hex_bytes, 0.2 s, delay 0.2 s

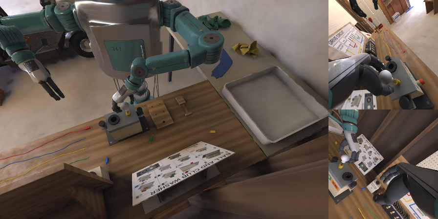R -425 490 372, 13 98 -16, 61 -21 -77, 46, tips 15 16 124, 24 77 125, 7 78 126. L -185 621 393, 1 100 1, 82 -1 57, 50, tips 15 -14 124, 24 -79 125, 7 -79 125. Base. Camera 863, 0 86 51, 100 0 0

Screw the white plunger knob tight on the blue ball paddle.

8008008008008008008358008008008008008008008008007F88007F580E80D2F7791800800800800800800800800800800800800
